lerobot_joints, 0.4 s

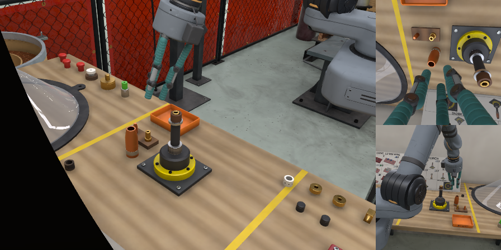R joints 6 -63 32 100 -11 34 -73, 482 381 180, 20 27 -94, -80 -51 -32, 28. Torso joints 782. Base. Camera 55 963 558, 42 -73 -55, -85 -52 4
{"j1.pos": 5.7, "j2.pos": -62.8, "j3.pos": 31.5, "j4.pos": 99.8, "j5.pos": -11.2, "j6.pos": 33.8, "j7.pos": -73.2, "grip.pos": 22, "t1.pos": 782.0, "forward.pos": 0.0, "left.pos": 0.0, "turn_left.pos": 0.0}

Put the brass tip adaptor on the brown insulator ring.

{"j1.pos": -3.8, "j2.pos": -45.3, "j3.pos": 51.0, "j4.pos": 79.2, "j5.pos": -14.0, "j6.pos": 54.6, "j7.pos": -114.8, "grip.pos": 22, "t1.pos": 782.0, "forward.pos": -0.3, "left.pos": 0.0, "turn_left.pos": 0.0}
